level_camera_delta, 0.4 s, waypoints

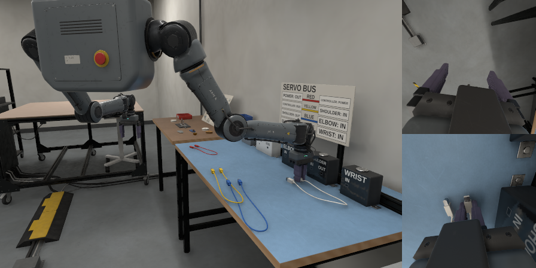R 418 449 1072, 1 100 0, 91 -1 42, 16. L -422 361 1537, 0 100 0, 98 0 -21, 94. Base. Camera 1263, 0 23 97, 100 1 0

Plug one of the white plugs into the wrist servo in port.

R505442483505519490492 L499500500 B500500500
